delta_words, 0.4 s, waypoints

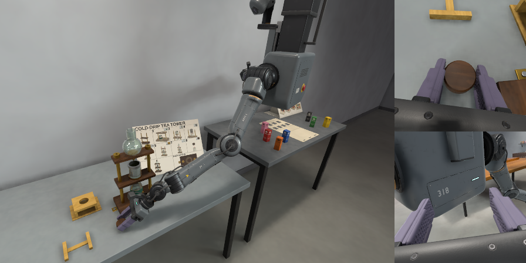R 398 227 1365, 9 -10 -99, -100 -4 -9, 81. L -283 733 613, -73 61 -30, -38 0 93, 42. Base. Camera 757, 2 42 90, 100 -5 0

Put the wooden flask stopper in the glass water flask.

R right 0 L left 1 up 143 near 7 tipnear 4 tipleft 3 close 10 B500500500
